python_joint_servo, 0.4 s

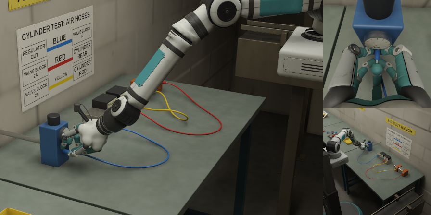R joints -37 85 58 80 -27 92, 749 381 57, 75 0 -66, -54 -59 -61, 25, tips 0 -28 146, 27 -8 146, 3 12 145, 12 -17 93, -12 0 145. Torso joints 912. Base. Camera -55 1714 826, 33 -87 -37, -93 -37 3
arm.servo_j([-0.645, 1.477, 1.020, 1.393, -0.472, 1.606])
arm.gripper.move(0.025)
arm.move_thumb(0.000, -0.028, 0.146)
arm.move_index(0.027, -0.008, 0.146)
arm.move_middle(0.003, 0.012, 0.145)
arm.move_ring(0.012, -0.017, 0.093)
arm.move_little(-0.012, 0.000, 0.145)
torso.move(0.912)
base.move(0.000, 0.000, 0.000)

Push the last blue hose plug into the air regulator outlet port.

arm.servo_j([-0.638, 1.479, 1.002, 1.391, -0.475, 1.597])
arm.gripper.move(0.022)
arm.move_index(0.026, -0.013, 0.147)
arm.move_middle(-0.006, -0.006, 0.133)
arm.move_little(0.008, 0.003, 0.132)
